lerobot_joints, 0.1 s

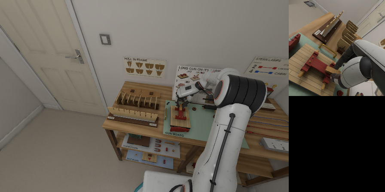R joints 16 38 83 13 86 -144, 643 -33 866, 0 0 -100, 5 100 0, 2, tips 21 50 177, 22 84 178, 9 64 89, -14 60 80, -31 59 73. Torso joints 467. Base. Camera 23 167 1538, 71 9 -70, 13 -99 0
{"j1.pos": 15.6, "j2.pos": 38.4, "j3.pos": 83.3, "j4.pos": 13.0, "j5.pos": 85.7, "j6.pos": -144.4, "grip.pos": 1, "thumb_x.pos": 21.3, "thumb_y.pos": 50.3, "thumb_z.pos": 176.5, "index_x.pos": 22.2, "index_y.pos": 83.7, "index_z.pos": 178.2, "middle_x.pos": 9.3, "middle_y.pos": 63.6, "middle_z.pos": 89.2, "ring_x.pos": -14.4, "ring_y.pos": 60.0, "ring_z.pos": 79.8, "little_x.pos": -30.9, "little_y.pos": 59.0, "little_z.pos": 72.7, "t1.pos": 467.4, "forward.pos": 0.0, "left.pos": 0.0, "turn_left.pos": 0.0}

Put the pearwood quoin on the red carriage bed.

{"j1.pos": 15.6, "j2.pos": 38.4, "j3.pos": 83.4, "j4.pos": 13.0, "j5.pos": 85.6, "j6.pos": -144.4, "grip.pos": 0, "thumb_x.pos": 21.8, "thumb_y.pos": 51.8, "thumb_z.pos": 176.0, "index_x.pos": 22.7, "index_y.pos": 81.7, "index_z.pos": 177.7, "middle_x.pos": 9.2, "middle_y.pos": 63.0, "middle_z.pos": 89.7, "ring_x.pos": -14.8, "ring_y.pos": 60.4, "ring_z.pos": 79.4, "little_x.pos": -30.0, "little_y.pos": 58.7, "little_z.pos": 73.3, "t1.pos": 467.3, "forward.pos": -0.1, "left.pos": 0.0, "turn_left.pos": 0.0}
